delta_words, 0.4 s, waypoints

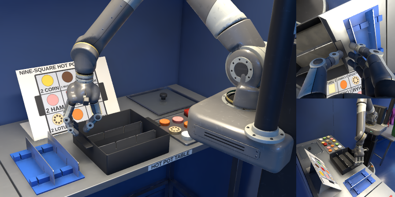R -224 578 1114, -10 99 -2, -97 -11 -20, 14, tips 0 -20 176, 30 18 178, 0 18 178, -30 17 178. Base. Camera 725, 1 38 92, 100 -3 0

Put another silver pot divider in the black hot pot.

R left 48 down 9 near 21 ccw 17t500500500i500499500m500500500r500500500 B500500500
